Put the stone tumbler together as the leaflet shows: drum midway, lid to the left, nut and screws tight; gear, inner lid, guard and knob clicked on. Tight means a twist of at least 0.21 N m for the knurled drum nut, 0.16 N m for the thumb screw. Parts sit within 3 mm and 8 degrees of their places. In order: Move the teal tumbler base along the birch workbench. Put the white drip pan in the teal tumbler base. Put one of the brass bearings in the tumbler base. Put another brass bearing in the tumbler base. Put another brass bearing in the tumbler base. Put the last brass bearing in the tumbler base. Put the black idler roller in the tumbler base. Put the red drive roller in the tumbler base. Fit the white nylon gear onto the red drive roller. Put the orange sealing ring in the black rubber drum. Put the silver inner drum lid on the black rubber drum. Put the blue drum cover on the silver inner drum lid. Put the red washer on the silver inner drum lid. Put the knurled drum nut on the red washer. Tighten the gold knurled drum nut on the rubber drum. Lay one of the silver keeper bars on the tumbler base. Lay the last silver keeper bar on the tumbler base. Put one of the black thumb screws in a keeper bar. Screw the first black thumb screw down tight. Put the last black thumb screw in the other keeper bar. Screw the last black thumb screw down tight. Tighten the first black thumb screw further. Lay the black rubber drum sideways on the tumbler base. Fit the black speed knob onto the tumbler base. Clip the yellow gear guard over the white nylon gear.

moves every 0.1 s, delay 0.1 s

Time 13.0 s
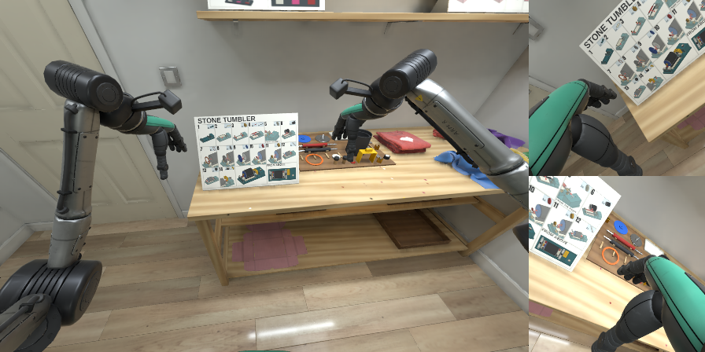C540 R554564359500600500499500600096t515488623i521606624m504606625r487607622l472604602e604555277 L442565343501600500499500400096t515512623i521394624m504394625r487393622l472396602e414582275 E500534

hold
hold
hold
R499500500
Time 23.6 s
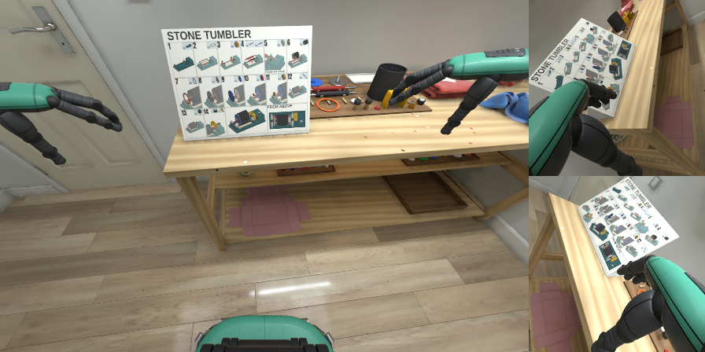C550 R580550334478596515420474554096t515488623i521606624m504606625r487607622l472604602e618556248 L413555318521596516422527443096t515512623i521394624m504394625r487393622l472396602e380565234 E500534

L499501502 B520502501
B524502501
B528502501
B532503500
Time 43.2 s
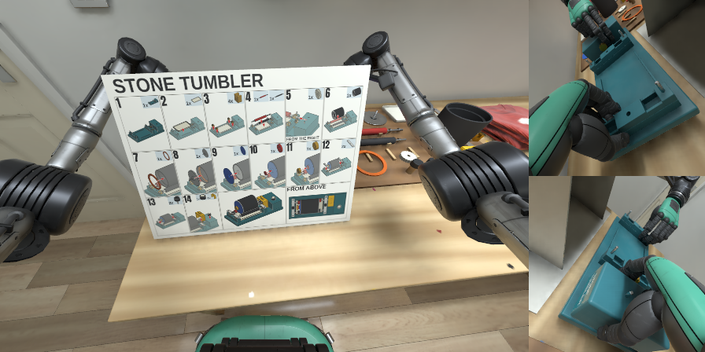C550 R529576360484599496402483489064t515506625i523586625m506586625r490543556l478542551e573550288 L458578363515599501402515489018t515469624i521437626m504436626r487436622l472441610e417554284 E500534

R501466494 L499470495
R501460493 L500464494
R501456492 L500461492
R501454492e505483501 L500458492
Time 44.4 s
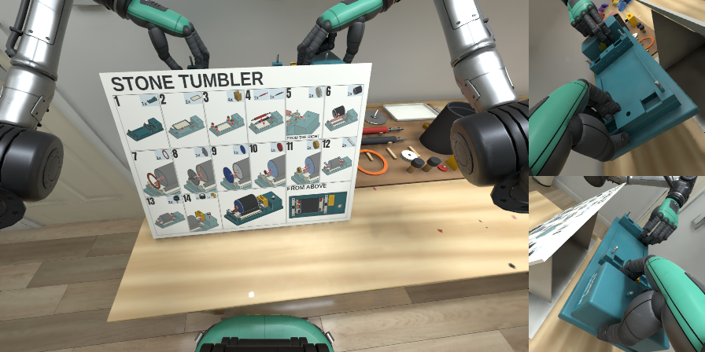C550 R530536354484599497402484489065t515506625i523586625m506586625r490543556l478542551e574532290 L459538358515599501402515489018t515469624i521437626m504436626r488436622l472441610e417537288 E500534

R501466493 L500469493
R501473494 L499475494
R501480494 L499482495
R501486496 L499488497
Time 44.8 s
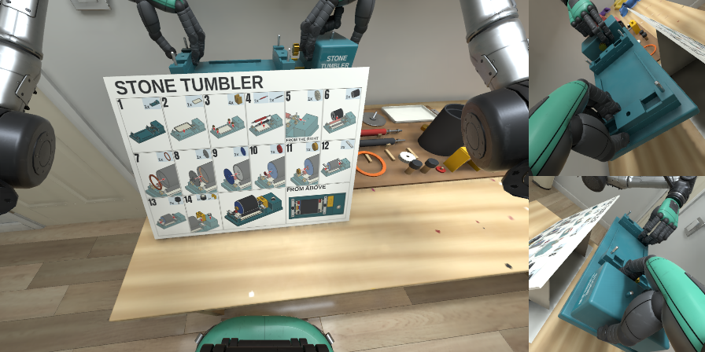C550 R530529353484599497402484488064t515506625i523586625m506586625r490543556l478542551e573527291 L459531357515599501402515489018t515469624i521437626m504436626r488436622l472441610e418533289 E500534

hold
hold
L499494496
hold
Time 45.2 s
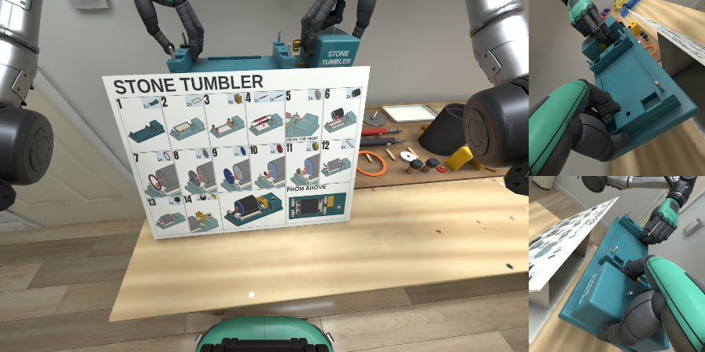C550 R530528353484599497402484488064t515506625i523586625m506586625r490543556l478542551e572526290 L459530357515599501402515489018t515469624i521437626m504436626r488436622l472441610e418532288 E500534

hold
Le495497498
L500494497e490493496
Le485488493
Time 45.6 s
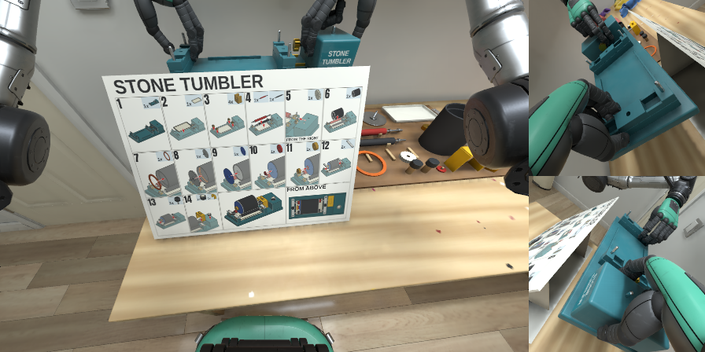C550 R530528353484599497402484488064t515506625i523586625m506586625r490543556l478542551e572526290 L459530356515599501402515489018t515469624i521437626m504436626r488436622l472441610e418531288 E500534

Le485486492
Le486485492
R500492496 Le487485492
Le489486492
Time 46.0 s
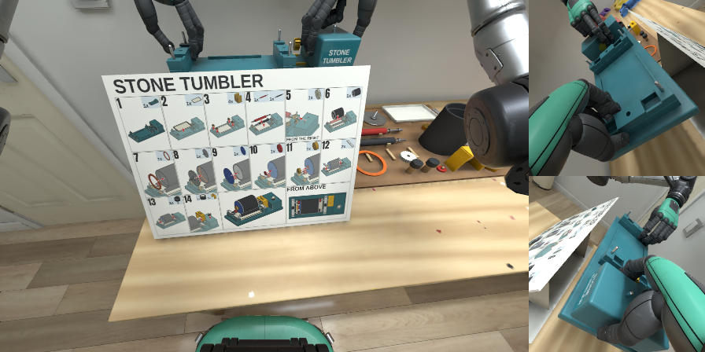C550 R530528353484599497402484488064t515506625i523585625m506585625r490543556l478542551e572526291 L459530356515599501402515489018t515469624i521437626m504436626r488436622l472441610e412526286 E500534

Le490484492
Le491483492
L500494497e493481493
Le494482492
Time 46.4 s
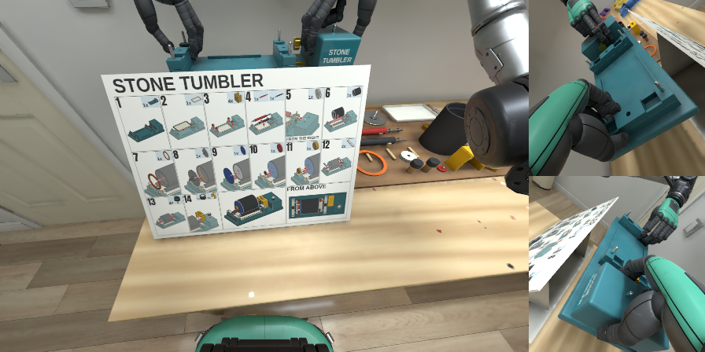C550 R530527353484599497402484488064t515506625i523585625m506585625r490543556l478542551e572526290 L459530356515599501402515489018t515469624i521437626m504436625r488436622l472441610e408518283 E500534

hold
hold
hold
hold
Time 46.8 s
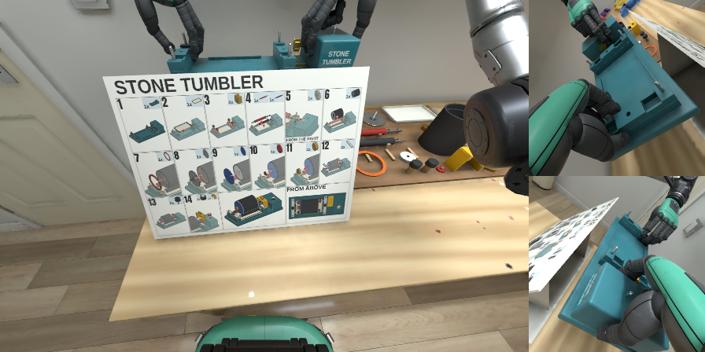C550 R530528353484599497402484488064t515506625i523585625m506585625r490543556l478542551e572526291 L459530357515599501402515489018t515469624i521437626m504437625r488436622l472441610e407516282 E500534

hold
hold
B500498500
B501492500
B502483500
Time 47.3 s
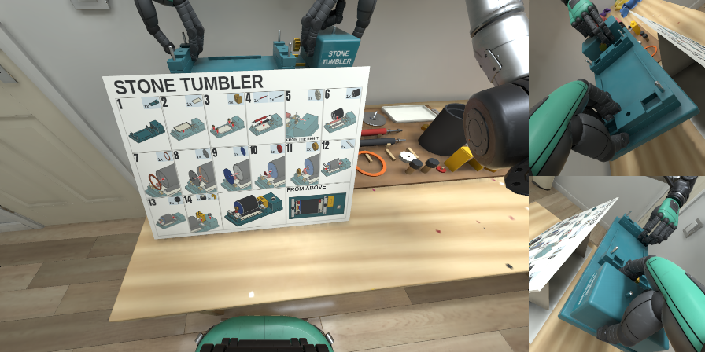C550 R530528353484599497402484488064t515506625i523585625m506585625r490543556l478542551e572526291 L459530357515599501402515489018t515469624i521437626m504437625r488436622l472441610e408516282 E500534

B503473500
B503464499
B504455499
Lt504459479i499526489r501510495 B505448499
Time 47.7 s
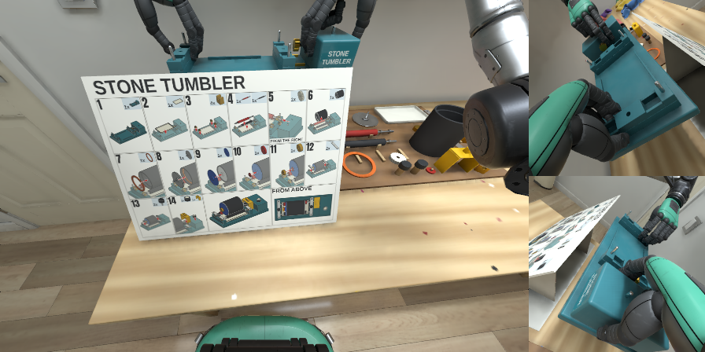C550 R530528353484599497402484488064t515506625i523585625m506585625r490543556l478542551e573526290 L459530357516599501402516489018t515470624i521437626m504437625r488436622l472441610e408516281 E500534

B506441499
R502493497500500502500 B506436499
B507431499
Li501527488r501509496 B507428499
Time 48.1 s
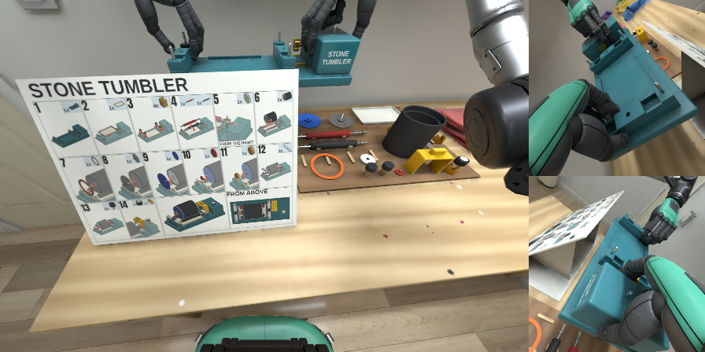C550 R530528353484599497402483488064t515506625i523585625m505585625r490543556l478542551e576526291 L459530357515599501402515489018t514469624i519437626m503437625r488436621l472441610e411516282 E500534

B508426499
B507426499
Li499526489r500508497 B507426499
B507428499
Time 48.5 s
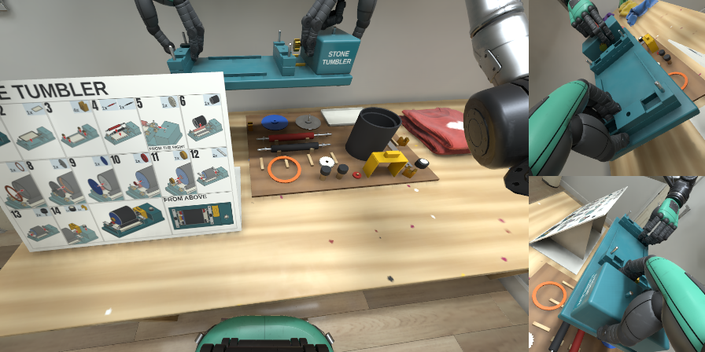C550 R530528353484599496402483488064t515506625i523585625m506585625r490543556l478542551e572526290 L459530357515599501402515489018t514470624i521437626m503437625r488436621l472441610e407516282 E500534

B507431499
Lt506459479i502528488 B506436499
B506442499
B506449499
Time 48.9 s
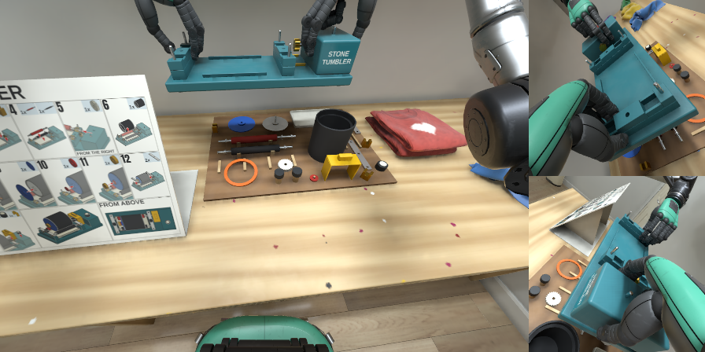C550 R530528353483599496402483488064t515506625i523585625m506585625r490543556l478542551e574526291 L459530357515599501402515489018t514469624i521437626m503436626r487436621l472441610e410516282 E500534

Li497525489 B504456499
B503464500
B503473500
B502483500
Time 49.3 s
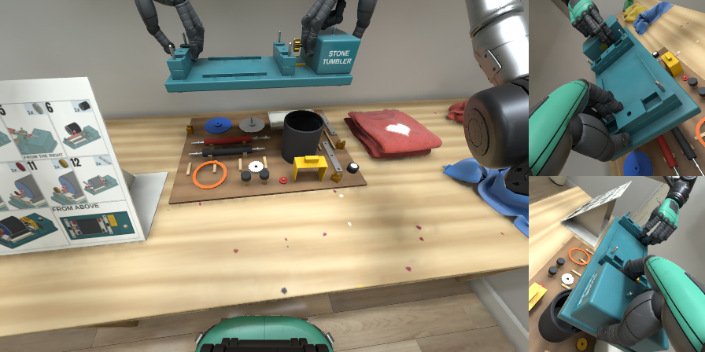C550 R530528353483599496402483488064t515506625i523585625m506585625r490543556l478542551e573526291 L459530357515599501402515488018t516470624i526438626m504437625r487436621l472441610e408516282 E500534

hold
B495495501
B487490504
R501491494501500502500 B476482508
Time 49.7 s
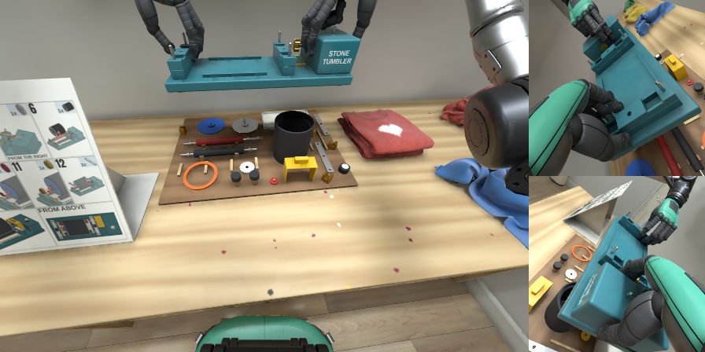C550 R530528353484599496402483488064t515506625i523585625m506585625r490543556l478542551e572526290 L459530357515599501402515488018t516470624i526438626m504437625r487436621l472441610e407516281 E500534

B467475510
B460469512
B455465514
B452463515
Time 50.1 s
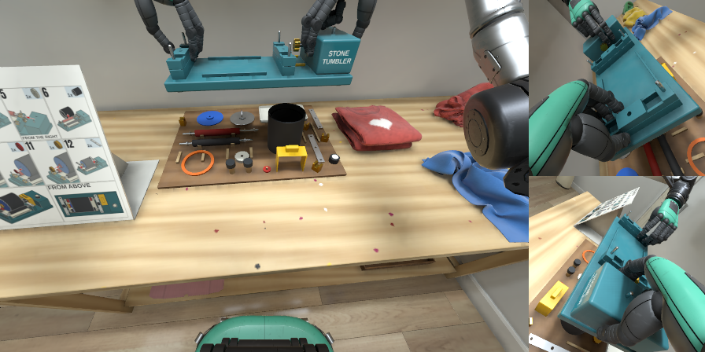C550 R530528353483599496402483488064t515506625i523585625m506585625r490543556l478542551e572526290 L459530357515599501402515488018t516470624i526438626m504437625r487436621l472441610e407516281 E500534

B451462515
B453463515
B457466514
B463471512
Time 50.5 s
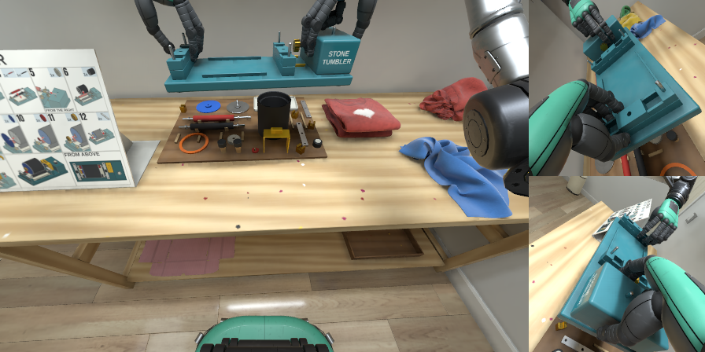C550 R530528353483599497402483488064t515506625i523585625m506585625r490543556l478542551e572526291 L459530357515599501402515488018t516470624i526438626m504437625r487436621l472441610e407516282 E500534

Li494526488r501509497 B471478509
B480485506
B490492503
hold
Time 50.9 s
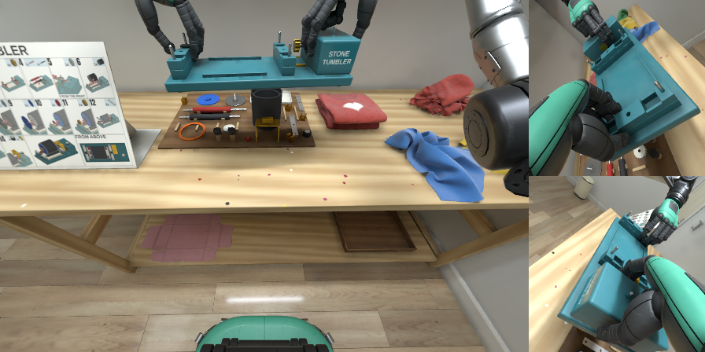C550 R530528353483598497402483488064t515506625i523585625m506585625r490543556l478542551e572526291 L459529357515599502402515488018t515470624i521437626m503437626r487436621l472441610e407516282 E500534

hold
hold
hold
hold
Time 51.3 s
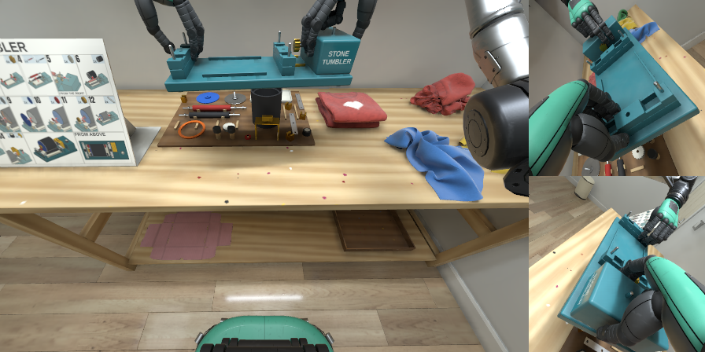C550 R530528353483599496402483488064t515506625i523585625m505585625r490543556l478542551e573526290 L459530357515599501402515489018t514470624i520437626m503437626r487436621l472441610e408516281 E500534

hold
hold
hold
hold
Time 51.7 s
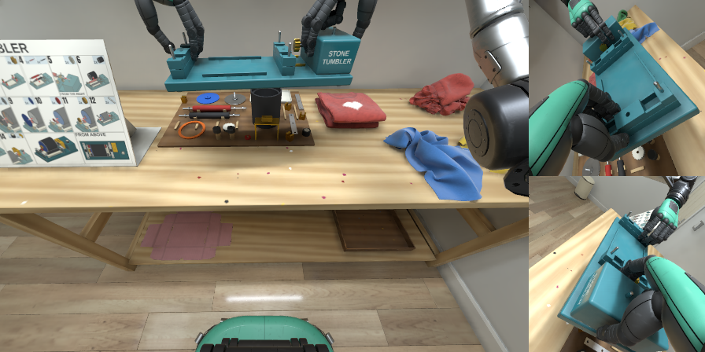C550 R530528353483599497402483488064t515506625i523585625m505585625r490543556l478542551e572526290 L459530357515599501402515489018t514470624i520437626m503437626r487436621l472441610e407516282 E500534

hold
R500496489501501501500 L500499491501501500500
R500502482501502501500e522521493 L500504486
R500509472501503501500e536529487 L500511479501502499500
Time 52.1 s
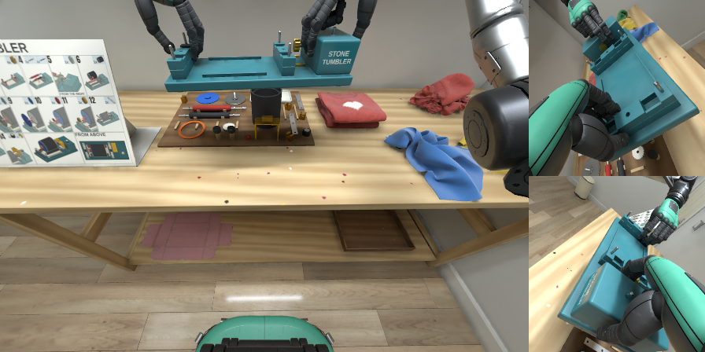C550 R530528352483599497402483489064t515506625i523585625m505585625r490543556l478542551e573528290 L459530356515599501402515489018t514470624i520437626m503437626r487436621l472441610e407516281 E500534

R500512465501503501500e541530481 L500514474502503499500
R500514460501503501500e538532478 L500516470502504499500
R499514459501504501500 L500516470502504499500
R499514461501504501500 L500517472502503499500
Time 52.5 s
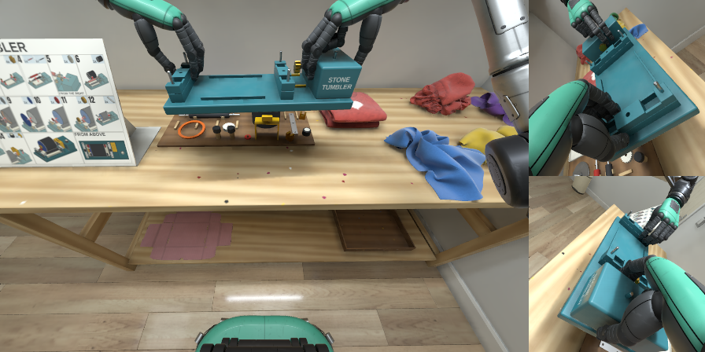C550 R530537339484599500402484493064t515506625i523585625m505585625r490543556l478542551e591543282 L459539346516599502401516495018t514470624i520437626m503437626r487436621l472441610e395523274 E500534

R499516465501504501500 L500519475502503499500
R500521475 L501523482
R500526485 L501528489501501499500
R500529494 L500531495e493510493
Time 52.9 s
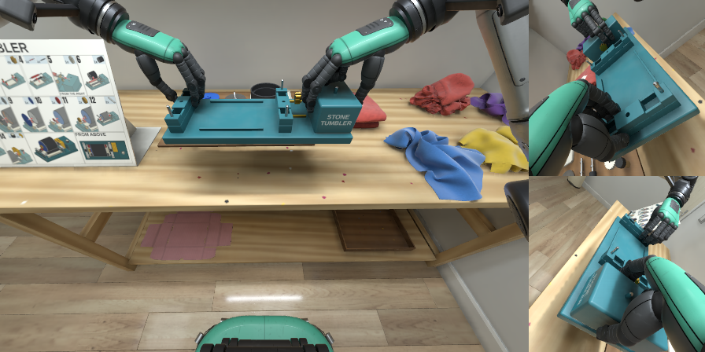C550 R530547327484599502401484498064t516506625i523585625m506585625r490543556l478542551e599553274 L459549338516599503401516499018t514470624i520437626m503437626r487436621l472441610e389529269 E500534

R500530498501500501500 L500532497e494510493
R500530499 L500532498e496511495
R500530497 L500532497e497512496
R500530497 L500533497e498511497
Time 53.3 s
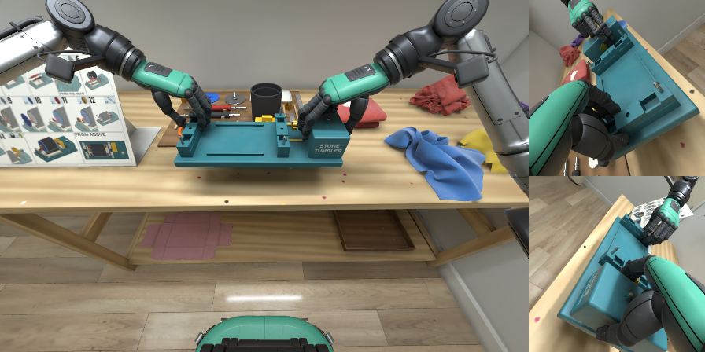C550 R530562327484599502401484498064t516505625i523585625m506585625r490543556l478542551e602559268 L459564338517599503401517499018t514470624i520437626m503437626r487436621l472441610e387534267 E500534

R500529498e500517489 L500532498e499510497
R500524498e499515492 L500526498e499509498
R500517498e500510493 L500520498e500508499
R500510498e501505495 L500512498e500505499
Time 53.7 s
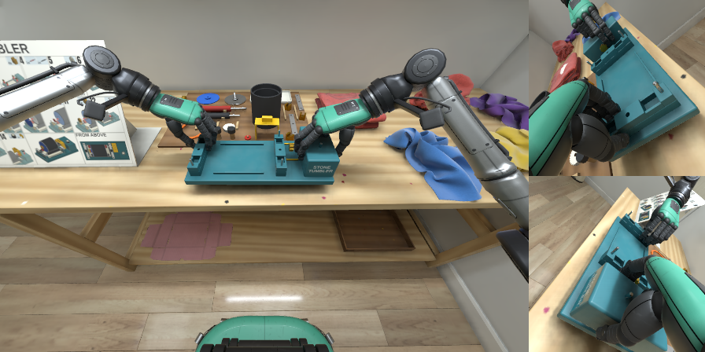C550 R530575327484599502401484498064t516505625i523585625m506585625r490543556l478542551e601564265 L459577338516599503401516499018t514470624i520437626m503437626r487436621l472441610e387537266 E500534

R500505497e501503497 L500507498e500503499
R499503496e501502498 L500505497e500502500
R500500498e501501499 L500503498
R500497498e500500499 L500500498
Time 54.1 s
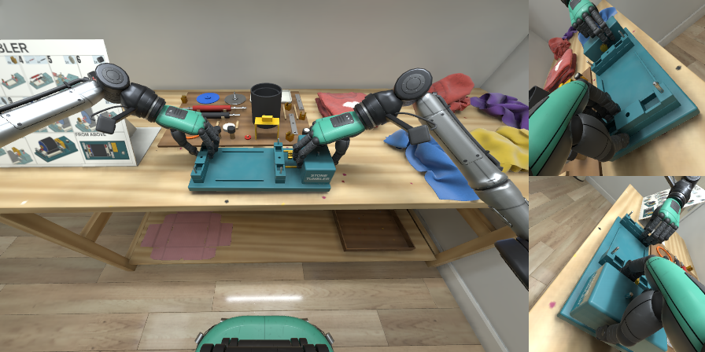C550 R530580327484599502401484498064t516505625i523585625m506584625r490543556l478542551e602566263 L459582338516599503401516499018t514470624i520437626m503437626r487436621l472441610e387539266 E500534

R500496498 L500499498
hold
hold
R500500498500500500500t502539493i499482498m500482496 L500499498500500500500t504468487i500521492m501510496r501507498
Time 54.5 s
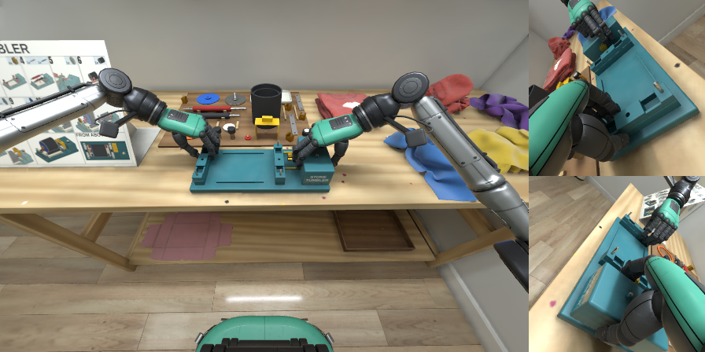C550 R530581327484599502401484498064t516505625i523585625m505584625r490543556l478542551e602567263 L459584338517599504401517499018t514470624i520437626m503437626r487436621l472441610e387539266 E500534

R500499498t500514500i500494500m500494499 L500498498t501488497i500507498m500504499r500502499
Rt500499500i500501500m500501500 Lt500501500i500499500m500499500r500499500l500499500
Rt500499500i500501500m500501500 Li499499500m500499500l500498500
Rt500499500i500502500m500502500 Lt500501500i499498500m500498500r500498500l500497500
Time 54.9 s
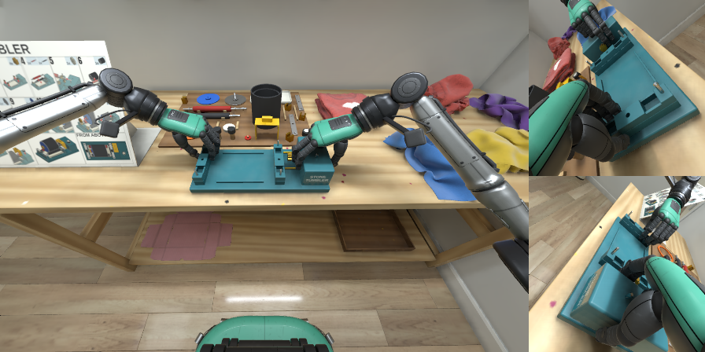C550 R530581327485599502401485498068t515503625i523586625m505586625r490543556l478542551e602567264 L459584338516599503401517500022t514472624i520436626m503435626r487435621l472441610e387540267 E500534

Rt501499500i500502500m500502500 Lt500501500i500498500m500498500r500497500l500497500
Rt501496499i500506500m500505500r500499501l500499501 L500499499t501505499i500495499m500495499r500494500l500493500
R500499499t500493499i500511500m500510500r500499502l500500503 Lt501510499i501491499m500490499r500490500l499485500
R500495500i500510500m501510500r500498506l501498505 L500495500t501509500i501490500m501490500r500490500l501485500
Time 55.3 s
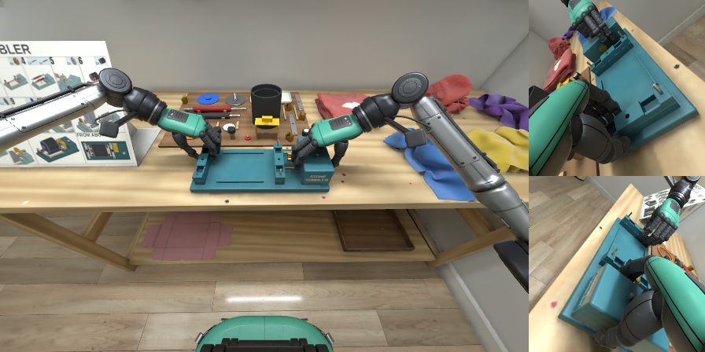C550 R530581327484599502401484498076t516500624i523591626m505590626r490543556l478541552e602567264 L459584338517599504401517499029t514476624i520432625m503431625r487430622l472434610e387540267 E500534

R500489500i501505500m501505500r500499504l501499503 L500489500m501494500r500495500
R500477500t500500501i501500500r500498506l501498503 L500477500
R501466499500501500500r500499505l501499503 L500468500500499500500
R505462500501505501500i500499500r500499503 L502464503500495500500
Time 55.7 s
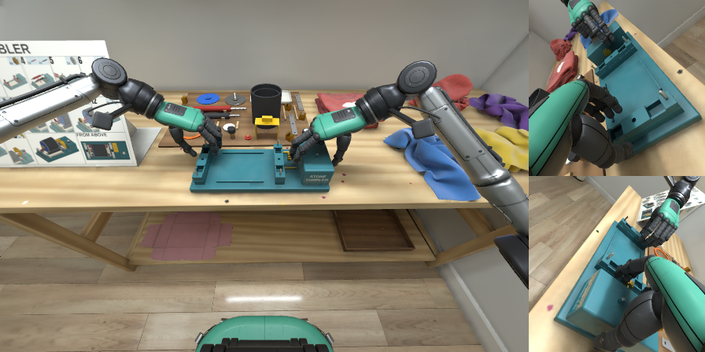C550 R530575327484599502401484498088t515495624i524598626m506597626r490540563l479539557e601566265 L459578338517599504401517499045t515483624i521423626m504423625r487423622l472422610e387538267 E500534

R511464502502511502500t500501500r500500502l500500502 L504466507499491501500t500499500
R517469504502516503500 L506471512499486501500e502486504
R520472504503518503500 L508475515499482501500e503485505
R520475504503520504500 L509478516498480501500
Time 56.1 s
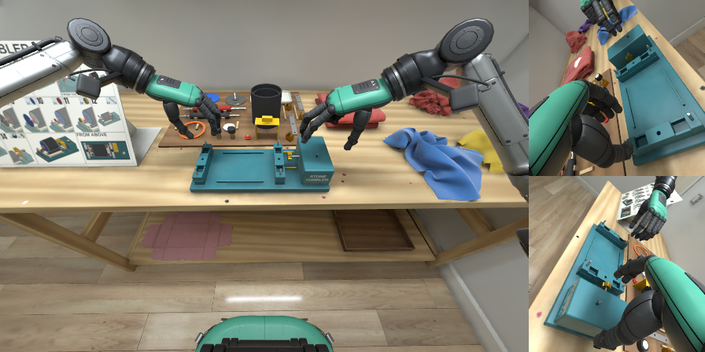C550 R536560329482598509403481517086t515496625i524597626m506597626r490540566l479539559e606560264 L461564343515599505403515481044t515483624i521423626m504423625r487423622l473422610e388532268 E500534

R520474504504520504500 L509477517498480501500
R520475504504520503500e518487483 L508480517499480501500
R520475505504520503500 L508483517499481501500
R520474505503520504500 L508490517499480501500
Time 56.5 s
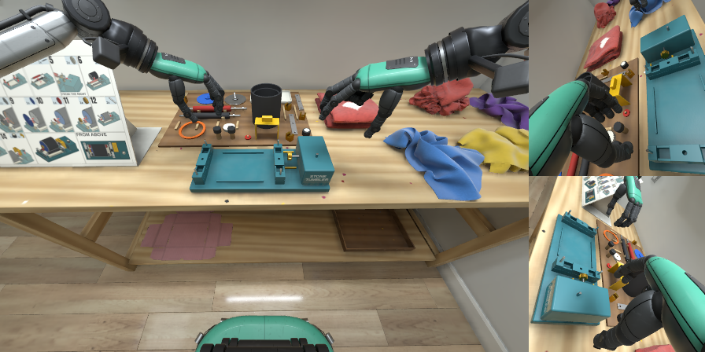C550 R544550331482596519413475542086t515496625i524597626m506597626r490540566l479539559e613556257 L465556350512599506412513455044t515483624i521423626m504423625r487423622l473422610e390527271 E500534

R520474505503520504500 L508495517499480501500
R520475505504520503500 L509498517499480501500
R520475504504520503500 L509499517499480502500e510488508
R520475504504520503500 L509499517499480502500e511487508
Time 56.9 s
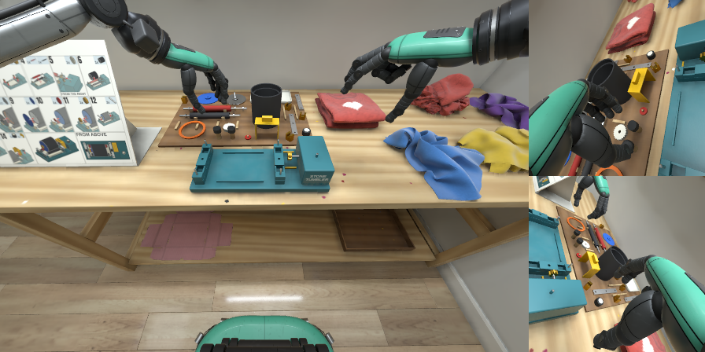C550 R552540334484594529429469563086t515496625i524597626m506597626r490540566l479539559e618551251 L468555357508599506428510432044t515482624i521423626m504423625r487423622l473422610e394524274 E500534

R520475504504520504500 L508499517499480501500e513489510
R519474505504520503500 L508499517499480501500e514490510
R519475505503520503500 L508500517498480501500e517491512
R519475505503520503500 L509499517499481501500e519489512
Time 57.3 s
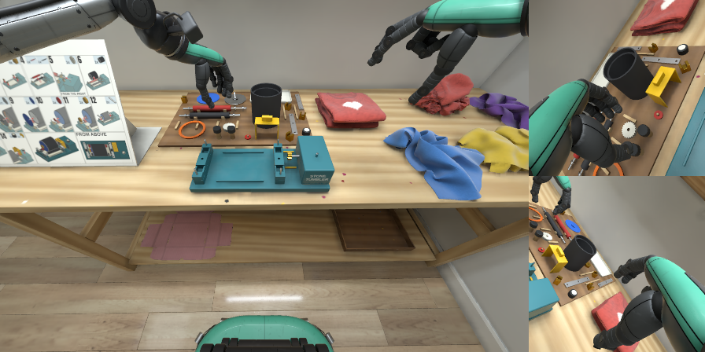C550 R559531336488592536449463577086t515496625i524597626m506597626r490540566l479539559e620547249 L471555363505600506446508416044t515482624i521423626m504423625r487423622l473422610e398520277 E500534

R520475505504520503500 L509499517499481501500
R520474505504520503500 L508499517499480502500
R520475505504520504500 L508500517498480502500
R519475505504520504500 L508500517498480502500
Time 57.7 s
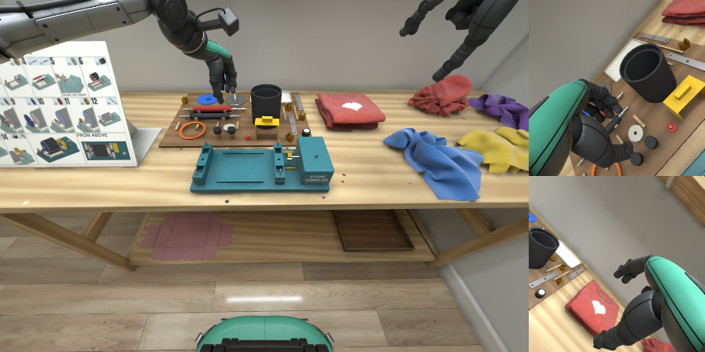C550 R569520339495590544477456587086t515496625i524597626m506597626r490540566l479539559e621543250 L474556371502600503474504403044t515482624i521423626m504423625r487423622l473422610e409516283 E500534

R519476505503520503500 L509499517499481501500
R519475505503520503500 L507499514500484501500
R519475505504520503500 L505499510500488501500
R515479504503517502500
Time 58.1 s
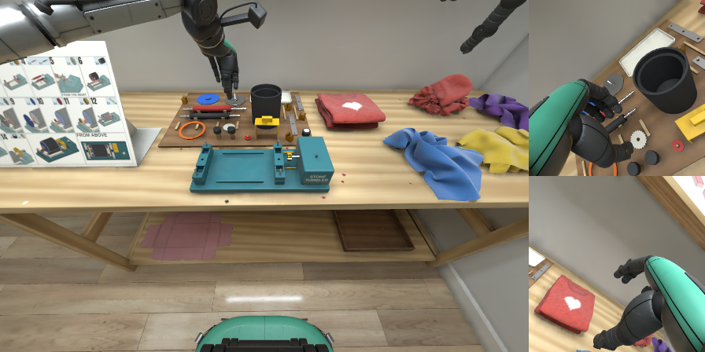C550 R577510341504588548504452587086t515496625i524597626m506597626r490540566l479539559e618540255 L477556377500600502497502400044t515482624i521423626m504423625r487423622l473422610e419514287 E500534

R511485503502512501500
R506492502501506500500 L500499500500500500500
hold
hold
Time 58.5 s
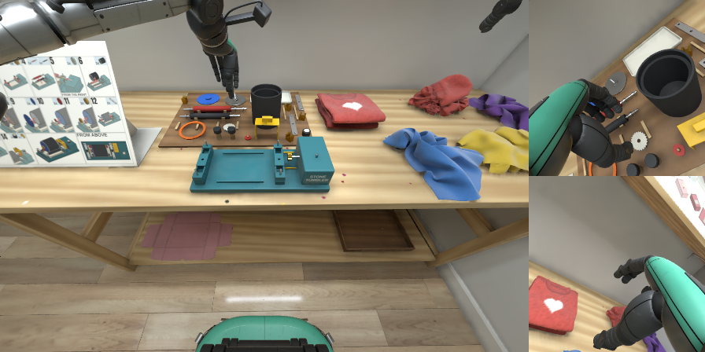C550 R580506342509587549515450586086t515496625i524597626m506597626r490540566l479539559e617538259 L477555377500600502499502400044t515482624i521423626m504423625r487423622l473422610e420514288 E500534

L500500499
hold
hold
hold
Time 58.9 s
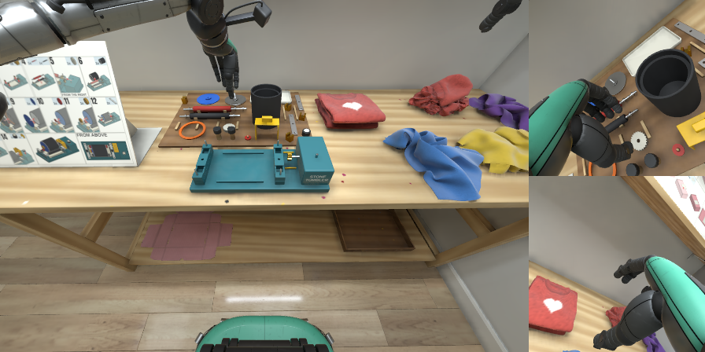C550 R580506342509587549514450586086t515496625i524597626m506597626r490540566l479539559e617538259 L477556377500600502499502400044t515482624i521423626m504423625r487423622l473422610e420514288 E500534

hold
Lt500506501i500492499m500497500
Lt499524500i500473496m500482499r500490500l499496499
Lt501541492i500459489m500468495r500477498l499484496
Lt500543484i500463486m500456485r500458489l498468487
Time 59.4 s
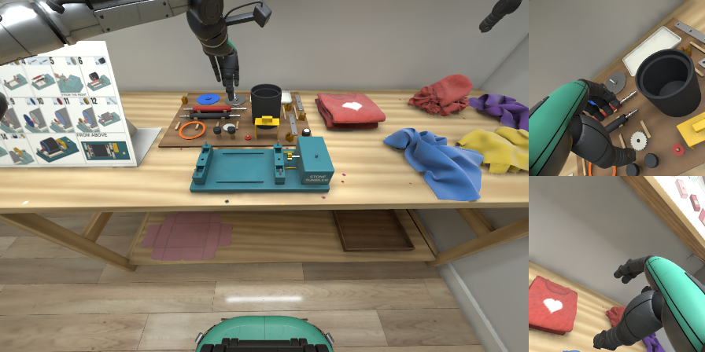C550 R580506342509587549514450586086t515496625i524597626m506597626r490540566l479539559e617538259 L477556377500600502499502400075t514498625i521405624m504412625r487416622l472419609e420514288 E500534

Lt500529483i500475487r501460485l498466483
Li500487491r501474487l499473480
Lt500505495m500492495r500488492
Lt501502498l500494493
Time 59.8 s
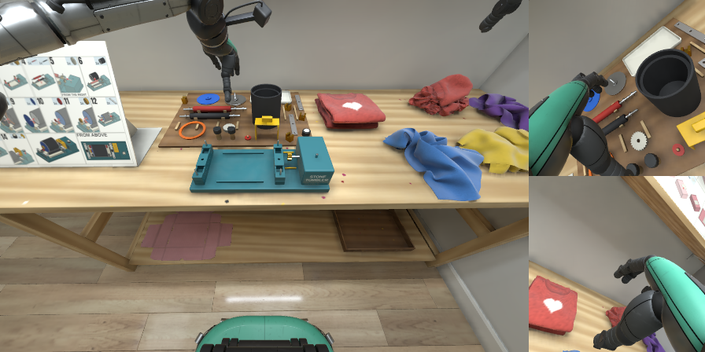C550 R580506342509587549514450586086t515496625i524597626m506597626r490540566l479539559e617538259 L477556377500600502499502400096t514535607i521371608m504373610r488371606l470379588e420514288 E500534

hold
Ll499497496 B503498500
B507496500
B513493500
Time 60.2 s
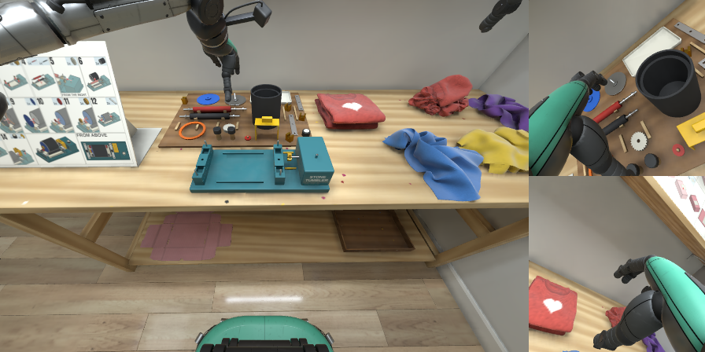C550 R580506342509587549514450585086t515496625i524597626m506597626r490540566l479539559e617538259 L477555377500600502499502400096t515537606i521370607m504370608r487370605l470377586e420515288 E500534

B518490501
B524486501
B528484501
B531482500
